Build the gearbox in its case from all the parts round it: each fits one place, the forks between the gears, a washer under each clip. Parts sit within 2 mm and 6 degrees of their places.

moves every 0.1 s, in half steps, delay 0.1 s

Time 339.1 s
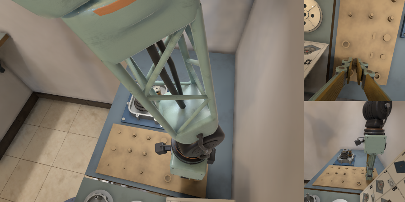C557 R515674293501600501525499597013e476478277

hold
hold
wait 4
R500498500
R501494501
R501486501
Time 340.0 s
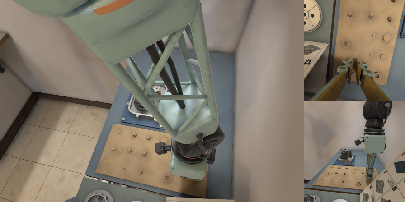C557 R515674293501600501525499597008e476478277

R499480504
R495470512
R489464522
R480462538
R473464554499500501500
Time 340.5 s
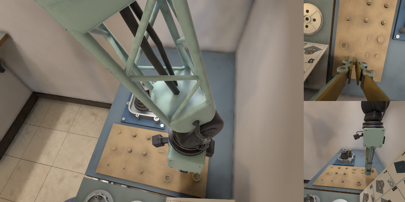C557 R513666297502600501525498597008e470474277

R468470566
R464478570
R462490576
R461496580
R461496580
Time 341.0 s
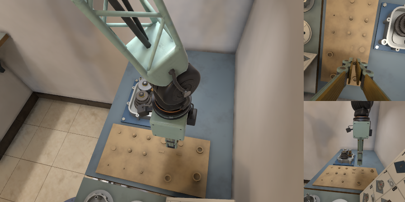C557 R504660315502600499525500597008e459469288

R459496579
R459498573
R460502569
R468508560
R476510548
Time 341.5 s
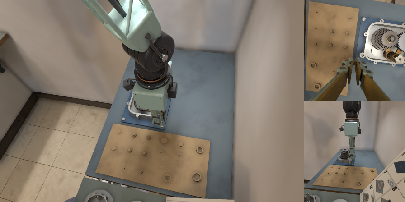C557 R493660335502600499525500597008e451469301

R486514531
R492514515
R498512506
R499506501
hold
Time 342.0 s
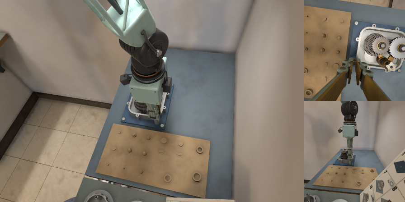C557 R490663341501600500525499597008e450472307

hold
hold
R501502501
hold
R499504501
hold
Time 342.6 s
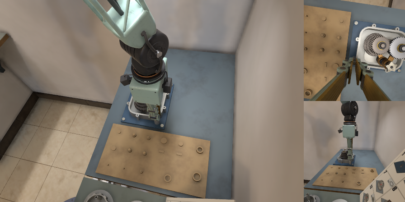C557 R491663341501600501525499597008e451472307

R500504500
hold
hold
hold
hold
hold
